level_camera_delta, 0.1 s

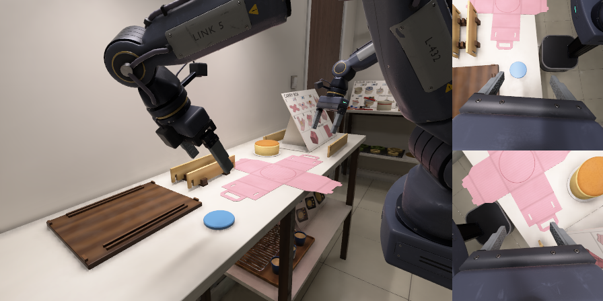R 374 198 945, -32 94 -12, -36 0 93, 94. L -41 149 463, 39 83 40, 67 5 -74, 98. Base. Camera 1179, -1 28 96, 100 4 0

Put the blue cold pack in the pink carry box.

R500500500 L502523509495481502500 B500500500
